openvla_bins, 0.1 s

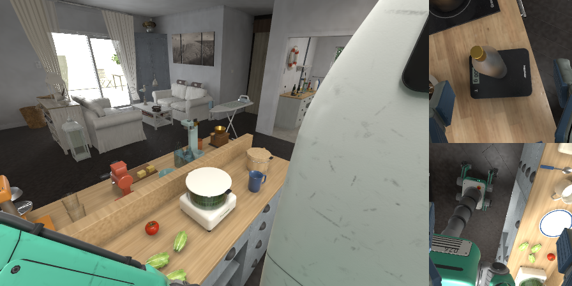R -296 225 -185, -3 90 44, -74 -32 59, 116. L 363 792 -516, -45 89 -2, -70 -33 64, 100. Base. Camera 804, 3 -90 -44

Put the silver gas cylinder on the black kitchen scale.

128 128 128 128 128 128 255 128 126 129 128 128 128 220 128 128 128
